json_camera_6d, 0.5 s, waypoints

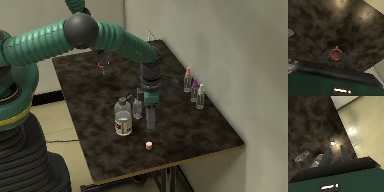R 23 89 1584, 1 82 57, 8 57 -82, 37. L -175 -139 1946, 27 68 68, -52 -49 70, 46. Base. Camera 1127, -1 -82 -58
{"right": {"position": [0.023, 0.089, 1.584], "rotation": [0.997, -0.052, 0.064, 0.082, 0.572, -0.816], "gripper": 0.037}, "left": {"position": [-0.175, -0.139, 1.946], "rotation": [-0.812, 0.542, -0.217, -0.517, -0.494, 0.699], "gripper": 0.046}, "base": [0.000, 0.000, 0.000]}

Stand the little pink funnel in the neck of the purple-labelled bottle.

{"right": {"position": [0.023, 0.090, 1.584], "rotation": [0.997, -0.052, 0.064, 0.082, 0.573, -0.816], "gripper": 0.037}, "left": {"position": [-0.088, -0.103, 1.819], "rotation": [-0.772, 0.576, -0.268, -0.580, -0.468, 0.667], "gripper": 0.044}, "base": [0.000, 0.000, 0.000]}
